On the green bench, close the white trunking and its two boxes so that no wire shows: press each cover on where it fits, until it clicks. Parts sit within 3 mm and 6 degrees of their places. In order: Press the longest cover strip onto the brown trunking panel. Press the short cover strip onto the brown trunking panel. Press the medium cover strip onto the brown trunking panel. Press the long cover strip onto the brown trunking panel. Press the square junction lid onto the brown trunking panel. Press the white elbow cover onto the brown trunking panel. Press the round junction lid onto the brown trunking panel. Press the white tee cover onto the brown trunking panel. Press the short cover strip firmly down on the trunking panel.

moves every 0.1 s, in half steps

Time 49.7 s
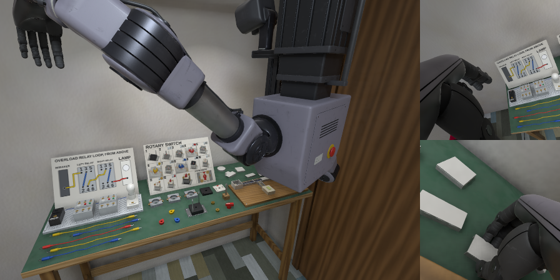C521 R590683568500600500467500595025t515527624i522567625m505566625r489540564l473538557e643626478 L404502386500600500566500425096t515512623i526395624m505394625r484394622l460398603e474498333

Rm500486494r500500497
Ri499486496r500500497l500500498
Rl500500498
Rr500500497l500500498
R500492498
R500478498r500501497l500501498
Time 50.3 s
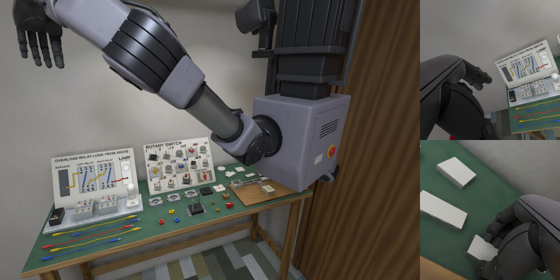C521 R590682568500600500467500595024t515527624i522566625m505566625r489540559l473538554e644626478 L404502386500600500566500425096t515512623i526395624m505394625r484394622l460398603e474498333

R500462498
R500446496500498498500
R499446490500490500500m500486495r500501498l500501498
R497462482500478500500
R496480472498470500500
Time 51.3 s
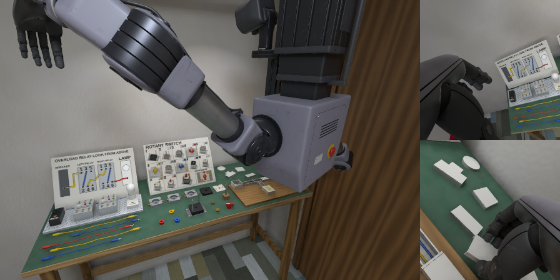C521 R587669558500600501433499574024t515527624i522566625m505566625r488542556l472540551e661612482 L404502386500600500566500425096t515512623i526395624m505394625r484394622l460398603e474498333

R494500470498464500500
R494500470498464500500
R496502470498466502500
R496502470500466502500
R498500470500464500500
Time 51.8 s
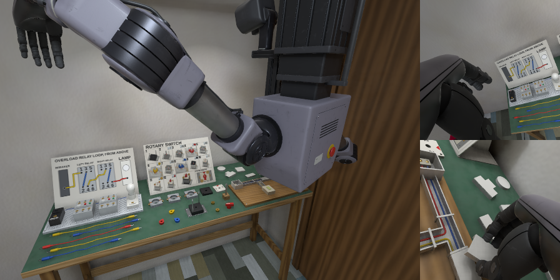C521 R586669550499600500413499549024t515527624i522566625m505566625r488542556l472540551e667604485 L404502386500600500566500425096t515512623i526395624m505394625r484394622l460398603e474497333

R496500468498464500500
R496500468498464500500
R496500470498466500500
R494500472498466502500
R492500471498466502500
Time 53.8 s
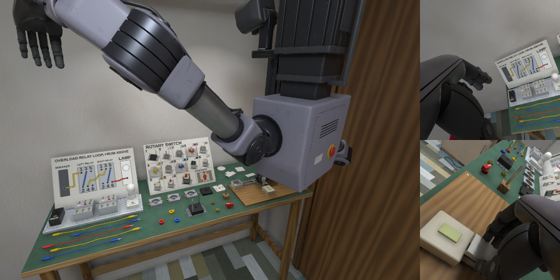C521 R581672528499600499408499461024t516527624i522566625m505566625r488543556l472541551e662609488 L404502386500600500566500425096t515512623i526395624m505394625r484394622l460398603e474498333

R500504504500490500500
R500506502
R502508500
R500508500
hold
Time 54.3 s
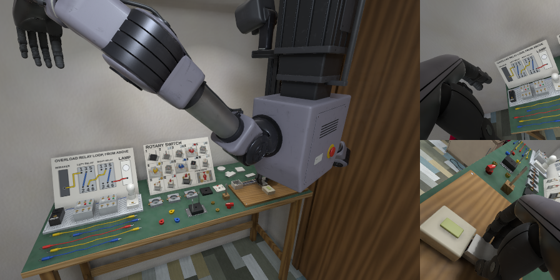C521 R581674528499600498410498457024t516527624i522566625m505566625r488543556l472541551e659611487 L404502386500600500566500425096t515512623i526395624m505394625r484394622l460398603e474498333

R500502498
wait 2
R500500500
R498502500
hold
R498502498t501527491
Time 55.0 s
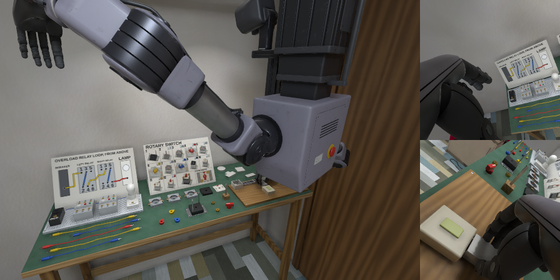C521 R581675528499600498410499457024t516527624i522566625m505566625r488543556l472541551e659612487 L404502386500600500566500425096t515512623i526395624m505394625r484394622l460398603e474498333

hold
R500502498
hold
R500504500
R500506500
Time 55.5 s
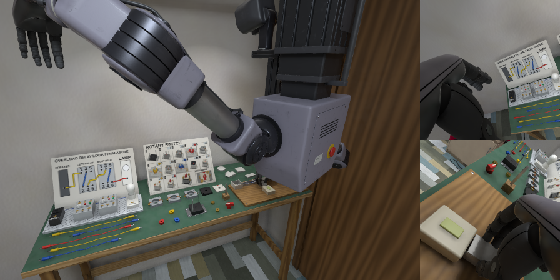C521 R581675528499600499409499458024t514527624i522566625m505566625r488543556l472541551e658612486 L404502386500600500566500425096t515512623i526395624m505394625r484394622l460398603e474498333

R500506500
R500504500t503528490
R498504500
R498506498
R500506500
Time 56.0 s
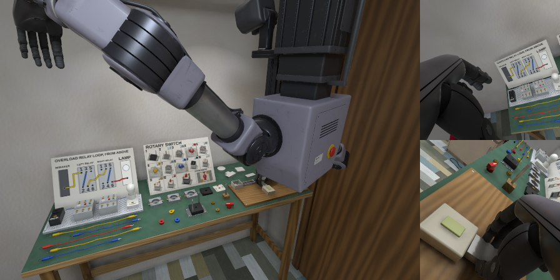C521 R581676528499600499409499458024t515527624i522566625m505565625r488543556l472541551e658613486 L404502386500600500566500425096t515512623i526395624m505394625r484394622l460398603e474498333

R500504500
R500504500500498500500
R500504500
R500504498
R500504498
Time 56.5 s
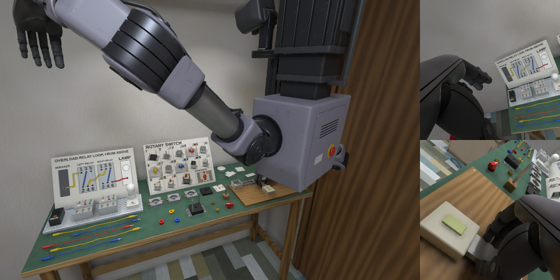C521 R581677528499600499410499457024t515527624i522566625m505566625r488543556l472541551e657614485 L404502386500600500566500425096t515512623i526395624m505394625r484394622l460398603e474498333

R500506498
hold
hold
R500500498
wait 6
R500500500
R500498500
hold
R500498500
R500500500
hold
hold
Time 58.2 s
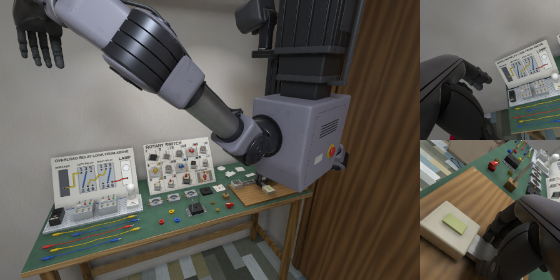C521 R581677528499600499410499457026t515525625i522567625m505566626r488543556l472541551e657614485 L404502386500600500566500425096t515512623i526395624m505394625r484394622l460398603e474497333

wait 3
Rt502517495i499492498m500492497
Rt500503500i500499500m500499500
Rt500499500i500501500m500501500
hold
Rt500500499i500501500m500501500
Rt500499500i500501500m500501500
Rt500496500i500504500m500504500
Rt500492500i501508500m500508500r500498504l500498503
Rt500494500r500497506l500499504
Rt500497500i500504500r500498508l500499504
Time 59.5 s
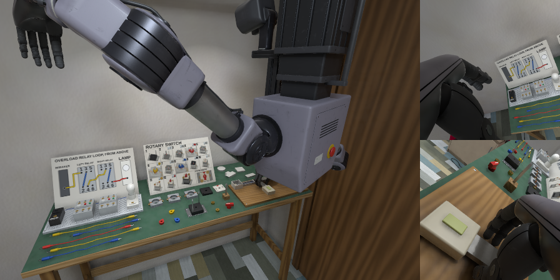C521 R581677528499600499410499457042t515518624i523575625m505574626r488541559l472539553e657614485 L404502386500600500566500425096t515512623i526395624m505394625r484394622l460398603e474498333

Rl500499505
Ri500499500r500500504
Rl500499503
Rl500499502
Rr500500501
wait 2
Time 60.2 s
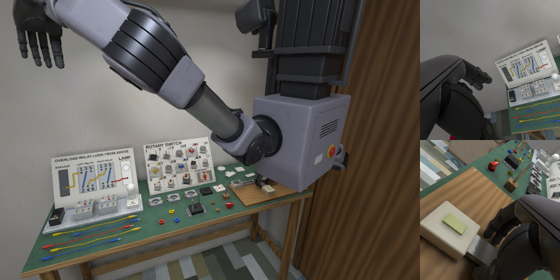C521 R581677528499600499410499457043t515518624i523575625m505576626r489540566l473537559e657614485 L404502386500600500566500425096t515512623i526395624m505394625r484394622l460398603e474498333

R500486500
R500472500500502500500
R499466508500512500500
R495470518498524500500
R492482527500532500500
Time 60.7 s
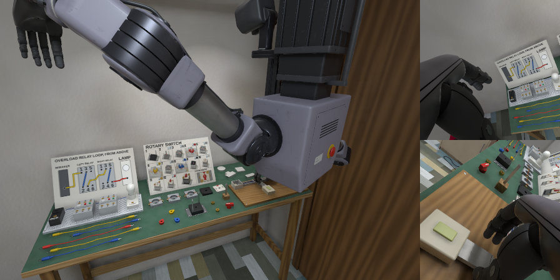C521 R580671530499600498406499465043t515518624i523575625m505576626r489540566l473537559e661608489 L404502386500600500566500425096t515512623i526395624m505394625r484394622l460398603e474498333

R490492531500534500500
R490498529500534500500
R490500531500534500500
R490500529502534500500
R490500529502536500500
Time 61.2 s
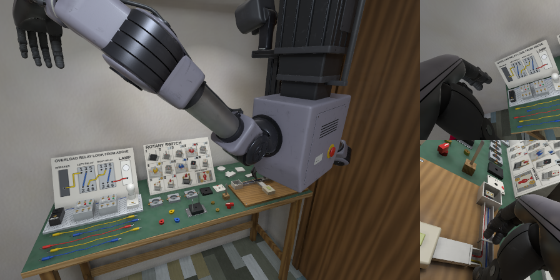C521 R578670538499600498400499497043t515518624i523575625m505576626r489540566l473537559e661609488 L404502386500600500566500425096t515512623i526395624m505394625r484394622l460398603e474498333

R490500531502536500500
R488500531500534500500
R488500531500534500500
R488502531502536500500
R488502533502536500500
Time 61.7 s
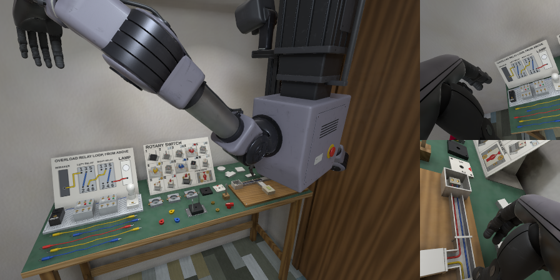C521 R575670546499600499405499530043t515518624i523575625m505576626r489540566l473537559e656616484 L404502386500600500566500425096t515512623i526395624m505394625r484394622l460398603e474498333

R490500531502534500500
R492500529502534498500
R492500529500536498500
R490500529500534500500
R490498531502534500500
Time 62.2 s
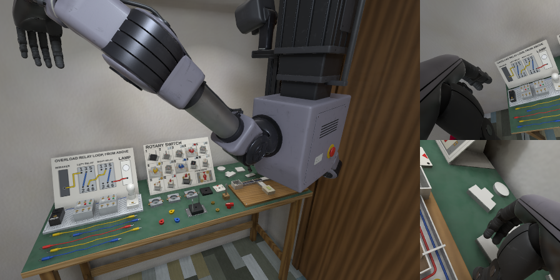C521 R572670555499600499419499559043t515518624i523575625m505576626r489540566l473537559e647623481 L404502386500600500566500425096t515512623i526395624m505394625r484394622l460398603e474498333

R488502527502534498500
R488502527500536498500
R490502529500536500500
R492506531502534500500
R492520527502530498500
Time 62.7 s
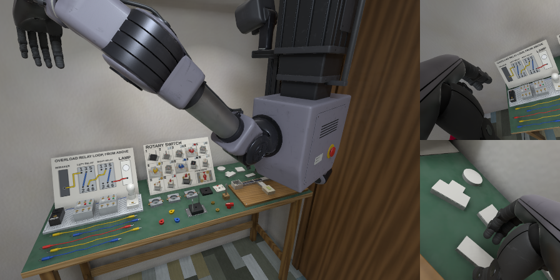C521 R570671563499600499443500582043t515518624i523575625m505576626r489540566l473537559e634630479 L404502386500600500566500425096t515512623i526395624m505394625r484394622l460398603e474498333

R493532519502524498500
R497536510500514498500
R498532504
R500518500502500500500
hold
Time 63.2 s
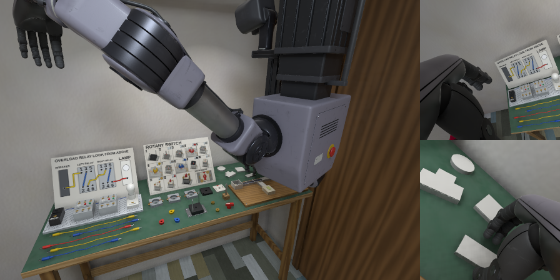C521 R569678565499600500452500588043t515518624i523575625m505576626r489540566l473537559e626632477 L404502386500600500566500425096t515512623i526395624m505394625r484394622l460398603e474498333

R500500500
hold
hold
R500504500
R500508502
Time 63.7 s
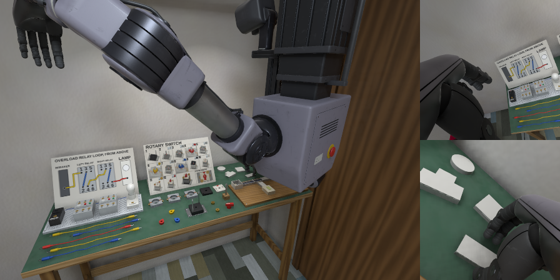C521 R569679565499600500452500588043t515518624i523575625m505576626r489540566l473537559e626633476 L404502386500600500566500425096t515512623i526395624m505394625r484394622l460398603e474498333

R500510502
R500510502
R498510502
R498510502
R500508500
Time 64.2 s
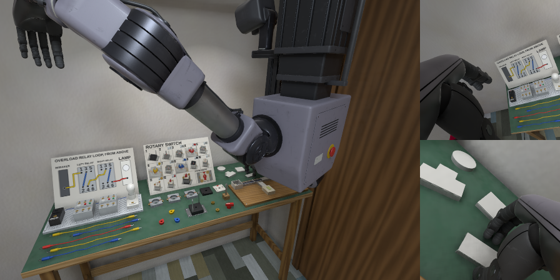C521 R569681566500600500452500588043t515518624i523575625m505576626r489540566l473537559e625633476 L404502386500600500566500425096t515512623i526395624m505394625r484394622l460398603e474498333

R500506500
R500506500
hold
R500502498
R500502498
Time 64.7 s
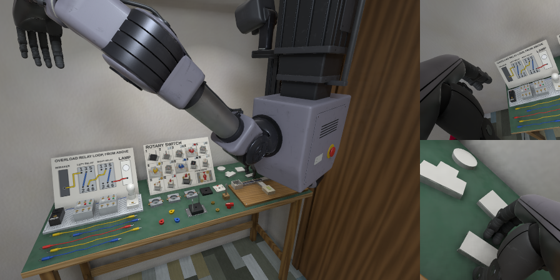C521 R569683566500600500452500588043t515518624i523575625m505576626r489540566l473537559e625633476 L404502386500600500566500425096t515512623i526395624m505394625r484394622l460398603e474498333

R500502500
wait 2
Rt500502500i500499500m500498500
Rt500505500i500496500m500495500
hold
Rt500505500i500496500m500495500
Rt500505500i500496500m500495500
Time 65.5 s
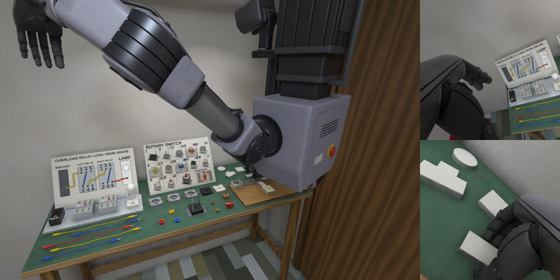C521 R569683566500600500452500588035t515521624i523571625m505571626r489540566l473537559e625633476 L404502386500600500566500425096t515512623i526395624m505394625r484394622l460398603e474498333

Ri500496500m500494500
Rt500505500i500496500m500494500
Rt500505500i500496500m500494500
Rt500501499i500496500m500500499
Rt500500499i500496500
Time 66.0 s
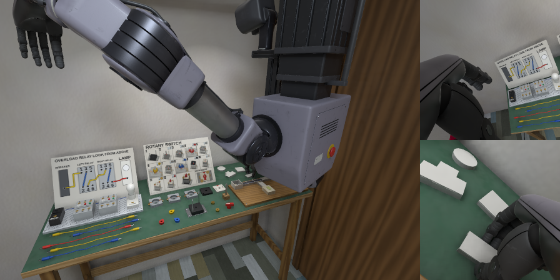C521 R569683566500600500452500588028t515523625i522566625m505565626r489540566l473537559e625633476 L404502386500600500566500425096t515512623i526395624m505394625r484394622l460398603e474498333

Rt500509498i500498499m500495498
Rt502520496i500494498m500490497r500500498l500500498
Rt503530491i499489496m500486495r500500497
Rt503531490i499487496m500485494l500500497
Rr500500497
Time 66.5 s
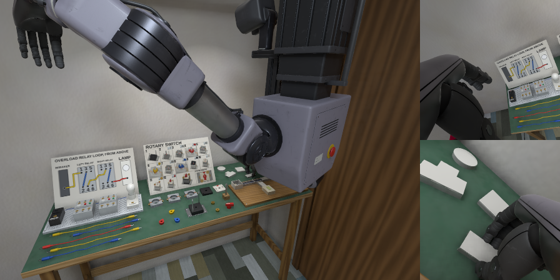C521 R569683566500600500452500588024t515526624i522565625m505564625r489540563l473537557e625633476 L404502386500600500566500425096t515512623i526395624m505394625r484394622l460398603e474498333

Rt503529490r500500497l500500498
Rl500500498
Rr500500497l500500498
hold
R500498500r500501497l500501498
R500486500
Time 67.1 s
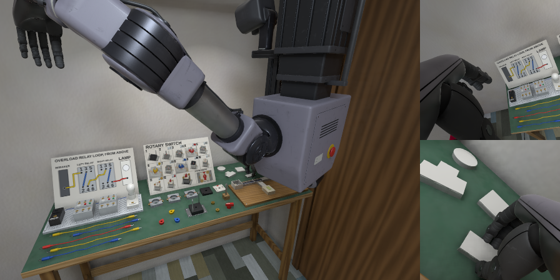C521 R569683566500600500452500588024t515526624i522565625m505565625r489540559l473538554e625633476 L404502386500600500566500425096t515512623i526395624m505394625r484394622l460398603e474498333

R500472502
R500454504m500484493r500501498l500501498
R502444502500504500500
R516450497500516500500
R529468488500528500500
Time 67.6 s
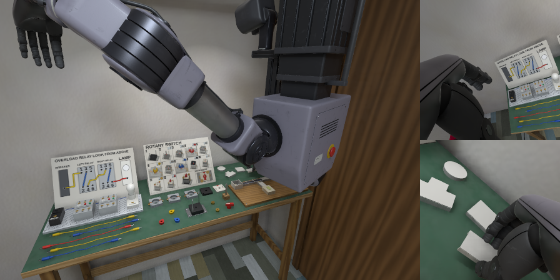C521 R570671566499600501457499590024t515526624i522565625m505565625r488542556l472539551e628632478 L404502386500600500566500425096t515512623i526395624m505394625r484394622l460398603e474498333

R537484481500534500500
R539496481500534500500
R539500483500534500500
R537500483500536500500
R537500483500536500500
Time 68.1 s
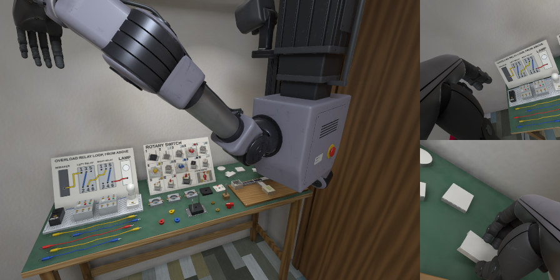C521 R580669561499600501488499599024t515526624i522565625m505565625r488542556l472539551e633631472 L404502386500600500566500425096t515512623i526395624m505394625r484394622l460398603e474498333

R537500481500536498500
R537500483500534498500
R535500485500534500500
R537500487500534500500
R537500487500534498500
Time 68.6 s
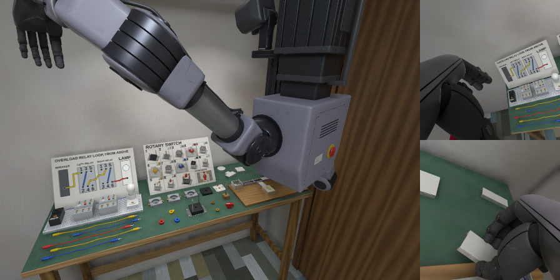C521 R590669557499600501520499598024t515526624i522565625m505565625r488542556l472539551e636631468 L404502386500600500566500425096t515512623i526395624m505394625r484394622l460398603e474498333

R537502485500534498500
R537504483500536500500
R539502483500536500500
R539500485500534498500
R539500485500534498500
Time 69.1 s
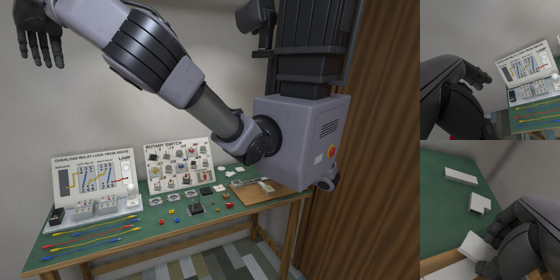C521 R600669553500600502551499586024t515526624i522565625m505565625r488542556l472539551e639631466 L404502386500600500566500425096t515512623i526395624m505394625r484394622l460398603e474498333

R539500485500536500500
R539500485500534500500
R539500485500536500500
R539502483498536498500
R539502485498534498500
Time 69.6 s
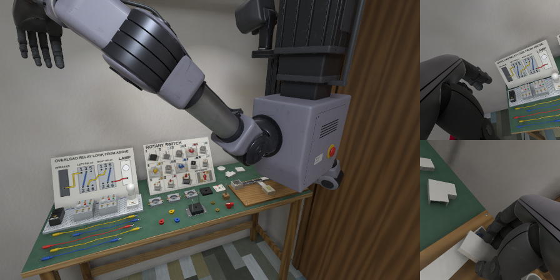C521 R611670548500600502576499565024t515526624i522565625m505565625r488542556l472539551e643629467 L404502386500600500566500425096t515512623i526395624m505394625r484394622l460398603e474498333

R541500485500534500500
R539500485500534500500
R543500485500528498500
R545502485500520498500
R535514487498510500500
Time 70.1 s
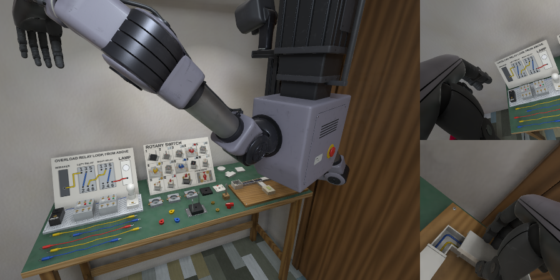C521 R622670544501600502591498542024t515526624i522565625m505565625r488542556l472539551e651623469 L404502386500600500566500425096t515512623i526395624m505394625r484394622l460398603e474498333

R517526493
R506520498
hold
hold
Rm500483492r500501500l500501500
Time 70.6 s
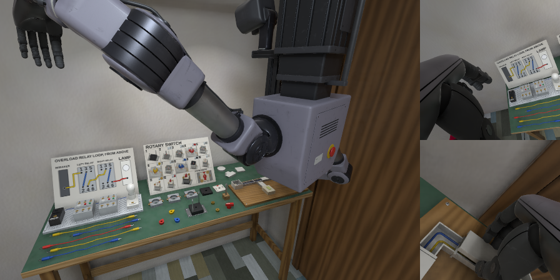C521 R625673543501600501591499540024t515526624i522565625m505565625r488542556l472539551e653622469 L404502386500600500566500425096t515512623i526395624m505394625r484394622l460398603e474498333

R500500498
R498502496
R496502494500498498500
R496502494
R498502496
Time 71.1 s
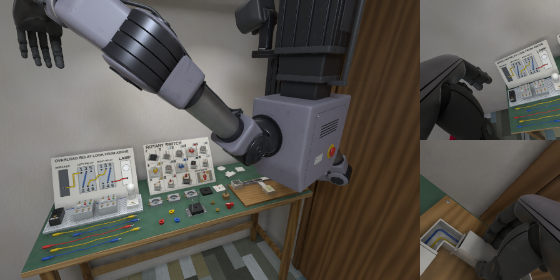C521 R624674542502600501591498541024t515526624i522565625m505564625r488543556l472540551e652624467 L404502386500600500566500425096t515512623i526395624m505394625r484394622l460398603e474498333

R500502498
hold
hold
hold
R500500500500500502500
hold
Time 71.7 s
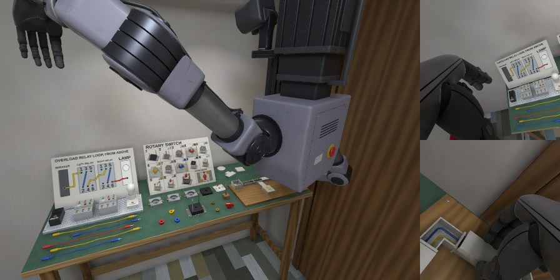C521 R624674542501600501591499541024t515526624i522565625m505564625r488543556l472540551e652624467 L404502386500600500566500425096t515512623i526395624m505394625r484394622l460398603e474498333

hold
R500502500
R500504500
R500504500
R500504500
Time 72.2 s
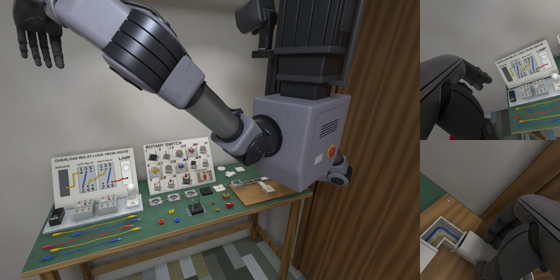C521 R624675542501600501591499541024t515526624i522565625m505564625r488543556l472540551e652624467 L404502386500600500566500425096t515512623i526395624m505394625r484394622l460398603e474498333

hold
R500504500
R500504500
R498506500
R498506500
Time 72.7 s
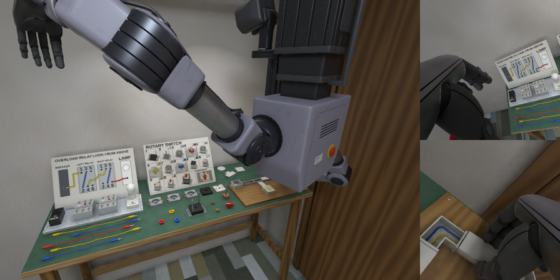C521 R624676542501600501591499541024t515526624i522565625m505564625r488543556l472540551e651624466 L404502386500600500566500425096t515512623i526395624m505394625r484394622l460398603e474498333

R498506500
R498506498
R498506498
R498506498
R498500498
hold
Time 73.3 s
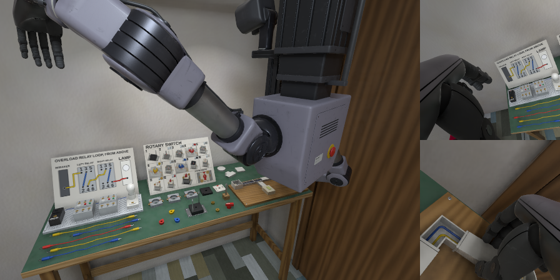C521 R624676542501600501591498541024t515526624i522565625m505564625r488543556l472540551e651624466 L404502386500600500566500425096t515512623i526395624m505394625r484394622l460398603e474498333

hold
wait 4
R498502500
R498502502
hold
hold
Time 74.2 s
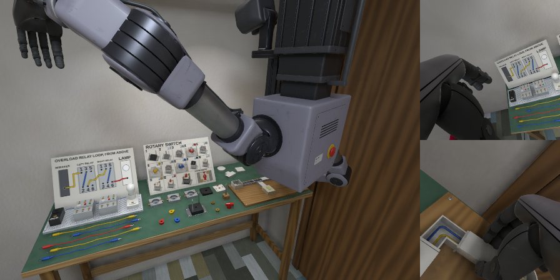C521 R624676542501600501591499541024t515526624i522565625m505564625r488543556l472540551e651624467 L404502386500600500566500425096t515512623i526395624m505394625r484394622l460398603e474498333

hold
R498502500
R498504500
R498504500
R498504500t503528491
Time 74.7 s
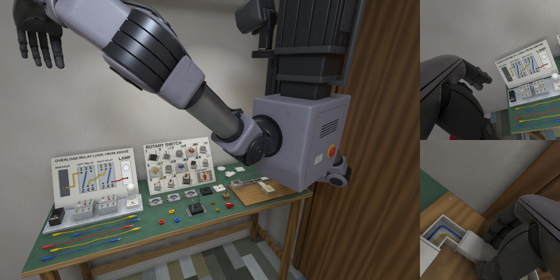C521 R624677542501600501591499541024t515526624i522565625m505564625r488543556l472540551e651624466 L404502386500600500566500425096t515512623i526395624m505394625r484394622l460398603e474497333

R498504500
R500504500
R500506500
R498506498
hold
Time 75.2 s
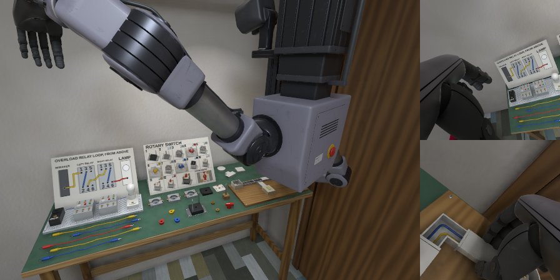C521 R624677542501600501591499541024t515526624i522565625m505564625r488543556l472540551e650625466 L404502386500600500566500425096t515512623i526395624m505394625r484394622l460398603e474497333

R498506498
hold
R498500500
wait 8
R496500500
R496498500
hold
R498500500
hold
hold
